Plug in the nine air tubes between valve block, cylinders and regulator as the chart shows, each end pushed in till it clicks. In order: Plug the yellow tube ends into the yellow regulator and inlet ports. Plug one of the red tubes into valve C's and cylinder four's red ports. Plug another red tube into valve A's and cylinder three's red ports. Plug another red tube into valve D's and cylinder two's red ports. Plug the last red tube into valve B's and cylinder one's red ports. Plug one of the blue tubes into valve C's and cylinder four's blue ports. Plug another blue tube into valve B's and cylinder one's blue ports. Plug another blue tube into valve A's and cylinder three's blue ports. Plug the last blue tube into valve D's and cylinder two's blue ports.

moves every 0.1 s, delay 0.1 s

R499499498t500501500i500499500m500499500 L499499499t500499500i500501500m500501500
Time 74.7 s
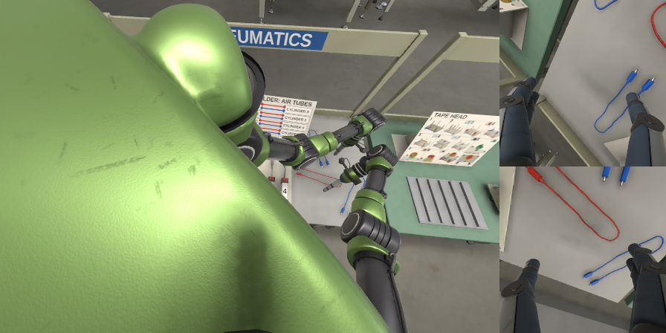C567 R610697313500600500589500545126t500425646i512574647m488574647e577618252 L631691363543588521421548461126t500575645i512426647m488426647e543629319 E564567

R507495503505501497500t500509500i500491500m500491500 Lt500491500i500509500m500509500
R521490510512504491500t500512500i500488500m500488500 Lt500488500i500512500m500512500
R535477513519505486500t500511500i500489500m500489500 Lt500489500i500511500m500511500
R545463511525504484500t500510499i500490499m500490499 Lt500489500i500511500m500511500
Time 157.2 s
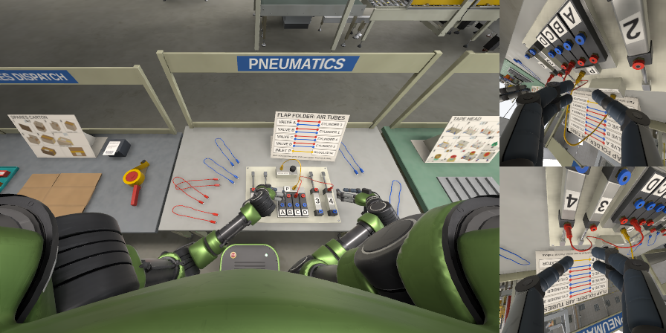C560 R612689327464574557409485462027t500477645i512521647m488522647e547655240 L533693328564569533431534563027t500522645i512479647m488478647e445655246 E500560

R431460511494481494500 L427471512506488497500
R427467512494479495500 L427472512506487498500
R425474513493478496500 L426473512506486499500
R423481514493478496500 L427473513506486500500
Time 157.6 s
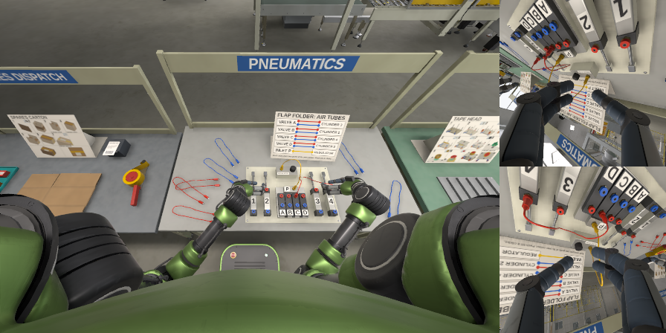C560 R588676330459581543419488443027t500477645i512521646m488521647e544653233 L508683332561564546424533556027t500522645i512479647m488478647e433653232 E500560

R421486514493478495500 L427473514506485501500
R420493514493478495500 L427473514506484501500
R419498514494479495500 L427474514507483501500
R419502514495480494500 L427474514507482502500
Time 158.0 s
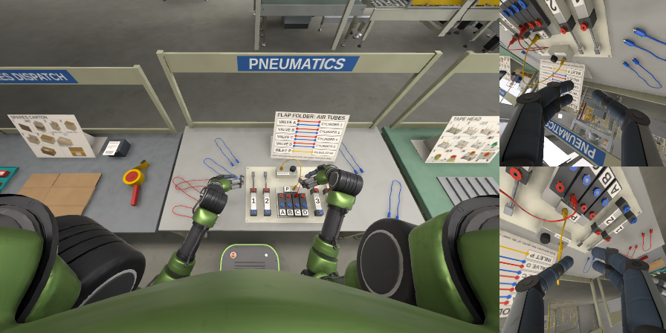C560 R561671335456587524435487425027t500477645i512521646m488521647e551654231 L482673337552561560415529544027t500522645i512479647m488478647e433651220 E500560

R419504514497481494500 L427473514508482502500
R419506514499482493500 L427473514508482503500
R419507513502483494500 L427473514508482504500
R419509513504484494500 L427474514508482504500
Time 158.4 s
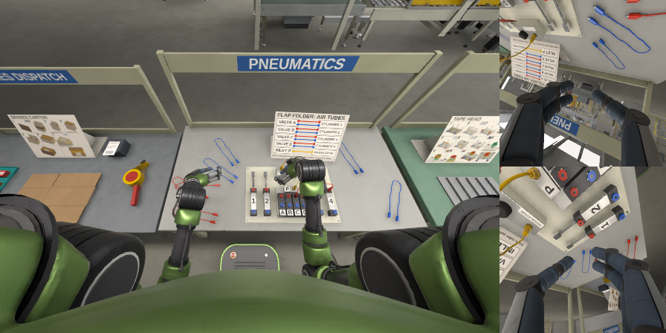C560 R533673339460591511452489413027t500477645i512521646m488521647e557655238 L456664342536556574407524527027t500522645i512479647m488478647e440649213 E500560

R419512512505485494500 L427473514508482505500
R420517512506487494500 L426473514508483506500
R421522511506487494500 L426473515508484506500
R423528511507488494500 L426473515507484506500
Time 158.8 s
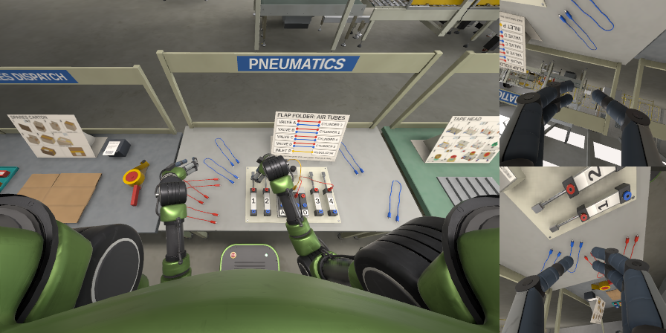C560 R506678343466593510467498406027t500477645i512521646m488521647e555655248 L431654347517550585402517510027t500522645i512479647m488478647e449650216 E500560

R425532510507488493500 L427473514507485507500
R428538510506488493500 L427473514507486508500
R430543509504488492500 L427473514506487508500
R433548508503489491500 L427473514506487507500
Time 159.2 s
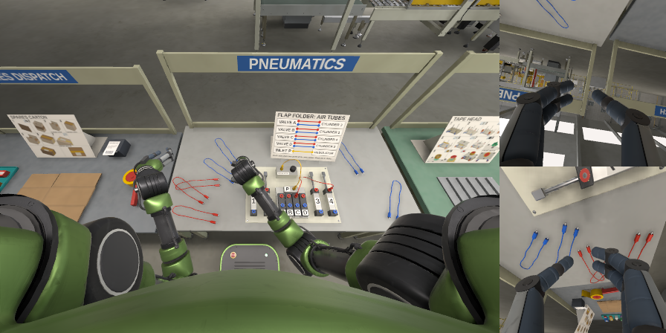C560 R481689347473595512481507402027t500477645i512521646m488521647e548654257 L405645353499544590401509495027t500522645i512479647m488478647e452653228 E500560

R436551508501489490500 L427472515505488507500
R442552508499490489500 L427473515504489507500
R450551507496490487500 L430473514504490507500
R463546504494493486500 L440477511503491506500
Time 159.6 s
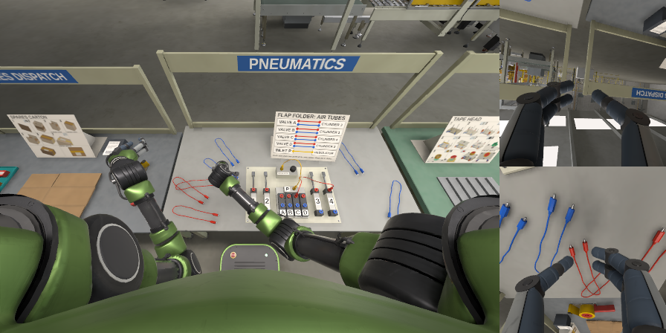C560 R460707351484598509495509401027t500477645i512521646m488521647e533650268 L379636358484538591402502482027t500522645i512479647m488478647e447655244 E500560

R477538502492495487500 L454481508502493504500
R489525500493498491500 L472487505501496503500
R497513499495499495500 L486492502
L496495500
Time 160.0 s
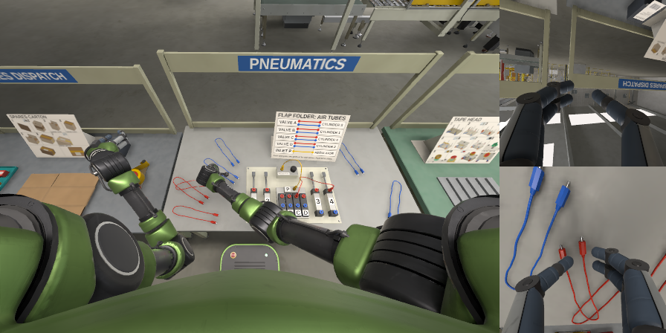C560 R452719351498600501501501400027t500477645i512521646m488521647e518640279 L364631361476535590403498475027t500522645i512479647m488478647e440654254 E500560

R501500498
L501498498500499500500
hold
L500500499
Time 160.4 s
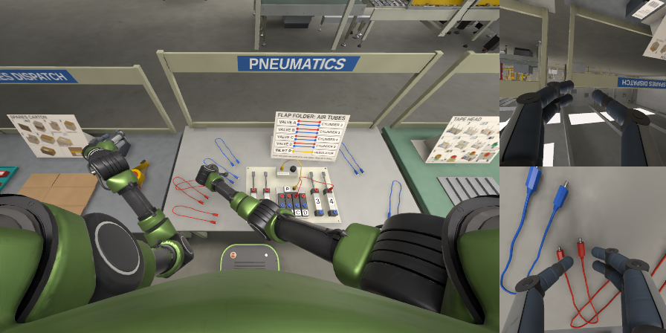C560 R452721351499600499501499400027t500477645i512521646m488521647e515638281 L363629361475535590403497474027t500522645i512479647m488478647e438654256 E500560

hold
hold
R502499499 L503498498
R503499499 L504498498
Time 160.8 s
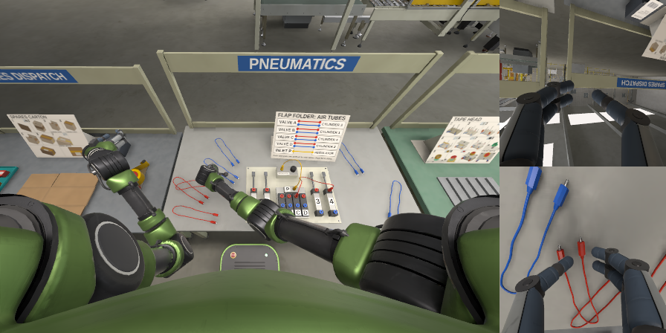C560 R452721351499600499501499400027t500477645i512521646m488521647e515638281 L363630361475535590403497474027t500522645i512479647m488478647e439654256 E500560

hold
hold
R501500499500500499500
hold
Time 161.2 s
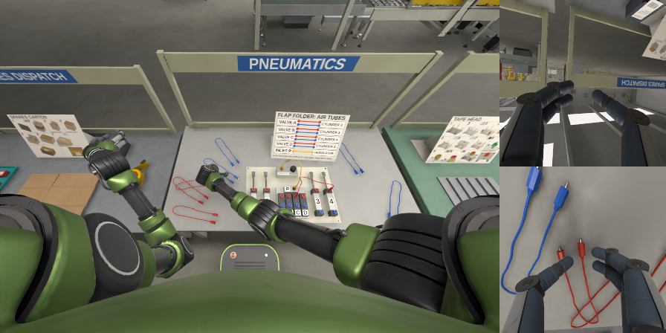C560 R452721351499600499501499400027t500477645i512521646m488521647e516638281 L363629361475535590404497474027t500522645i512479647m488478647e439654256 E500560

R501499499
R502502499
R503510499501501500500
R504517500
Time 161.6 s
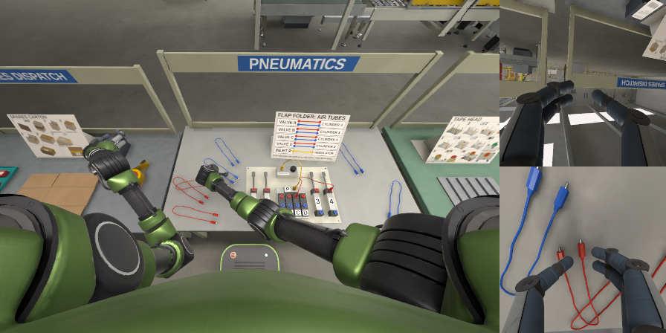C560 R452721351500600499501499400027t500477645i512521646m488521647e515638281 L363630361475535590403497474027t500522645i512479647m488478647e439654256 E500560

R503520499
R502518499
R501515499
R501509499t500505500i500495500m500494500
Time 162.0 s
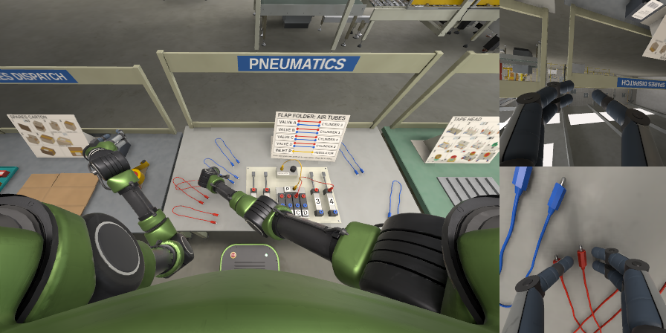C560 R453728351501600499500499400027t500477645i512521646m488521647e513636283 L363630361475535590403497474027t500522645i512479647m488478647e439654256 E500560

hold
hold
Rt500505500i500495500m500495500
Rt500505500i500495500m500495500
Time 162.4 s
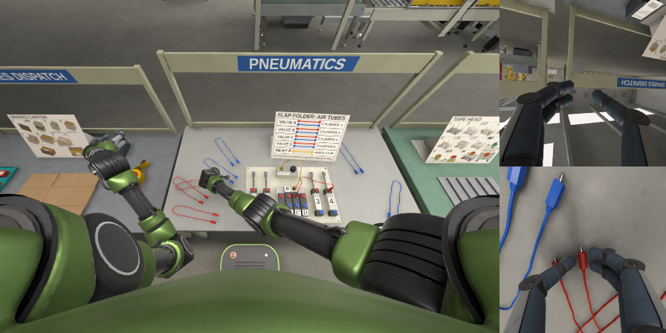C560 R452729352500600500500500400018t500482645i512517646m488516647e511634284 L363629361475535590403497474027t500522645i512479647m488478647e439654256 E500560

Ri500495500m500495500
Rt500505500i500495500m500495500
Rt500501500i500499500m500499500
Rt500506497i500495498m500495498
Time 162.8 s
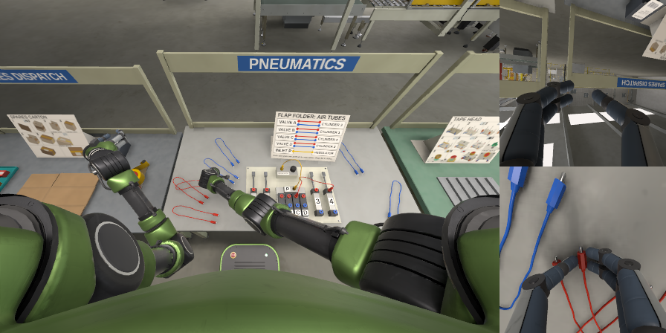C560 R452729352500600500500500400011t500485646i512513647m488513647e511634284 L363630361475535590403497474027t500522645i512479647m488478647e439654256 E500560

R502502498500500500500t500512494i500491496m500491496
Rt500517492i500487494m500487494
Ri500488495
R502494499
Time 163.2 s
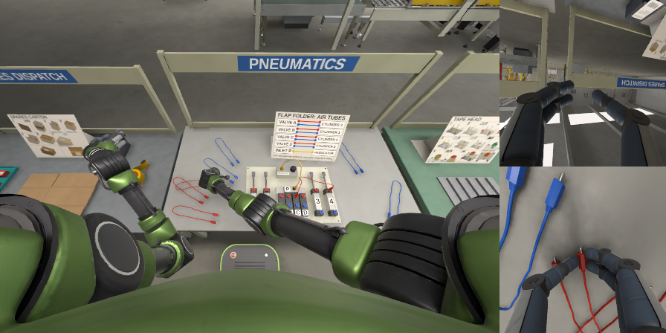C560 R453730352500600500500500400008t500487644i512511646m488512646e511634284 L363630361475535590403497474027t500522645i512479647m488478647e439654256 E500560

R502481499501500500500
R502468500504500503500
R504460499510499507500
R507452499517497510500
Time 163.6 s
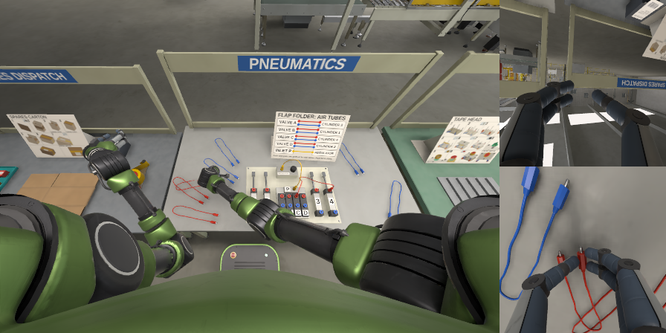C560 R453723352498600502500502400008t500487644i512511646m488511646e515638281 L363630361475535590403497474027t500522645i512479647m488478647e439654255 E500560

R510441499523496510500
R511431500527496508500
R512425502529496504500
R512423504529497501500
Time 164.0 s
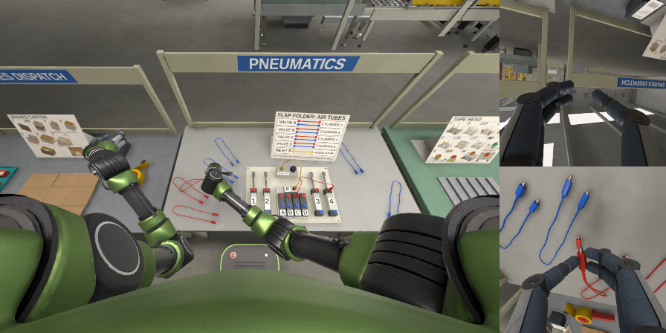C560 R455702353487595529503529404008t500487644i512511646m488511646e529648268 L363629361475535590403497474027t500522645i512479647m488478647e439654256 E500560

R512423505529498499500
R513423505528500498500
R513423505528501497500
R513422504528502496500
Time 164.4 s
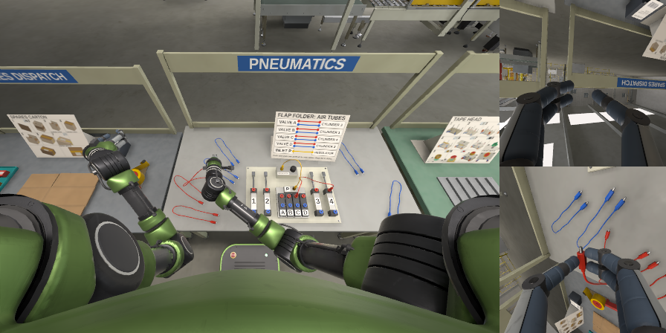C560 R459675355487580558505559420008t500487644i512511646m488511646e537652260 L363630361475535590403497474027t500522645i512479647m488478647e439654256 E500560

R512422504527503495500
R511422504526504496500
R510423504525505497500
R508427503523506498500
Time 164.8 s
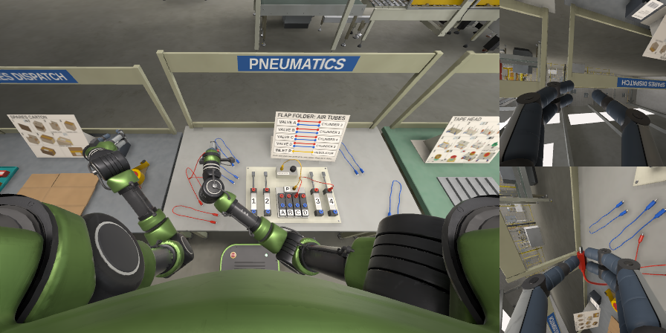C560 R463648358493559581506581442008t500487644i512511646m488511646e539653257 L363630361475535590403497474027t500522645i512479647m488478647e439654256 E500560

R506434502520506499500
R505444501516505500500
R504454500513504501500
R503460500510503502500
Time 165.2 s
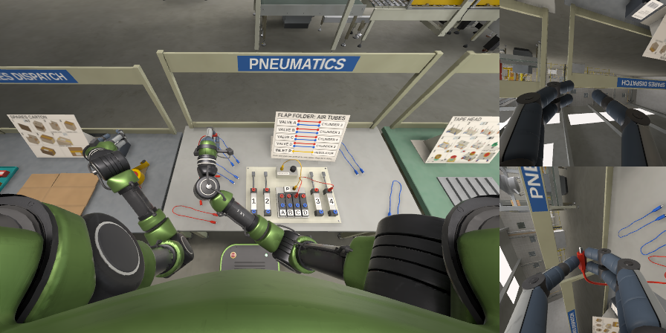C560 R465626359499539592504592461008t500487644i512511646m488511646e536652259 L363630361475535590403497474027t500522645i512479647m488478647e439654256 E500560

R503462499507502503500
R502463499505501503500
R502463499
R501461499
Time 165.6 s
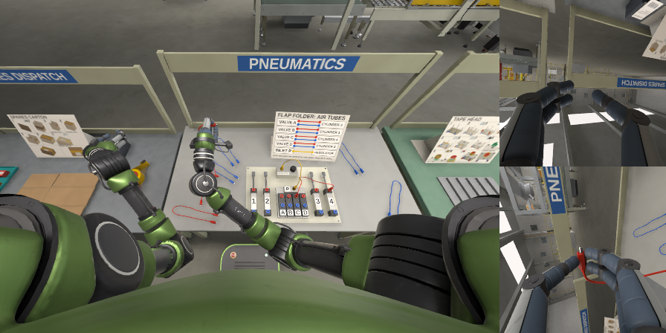C560 R466612359500531595501595469008t500487644i512511646m488511646e532651261 L363630361475535590403497474027t500522645i512479647m488478647e439654256 E500560

R502460499
R502465499
R502476499
R501487499
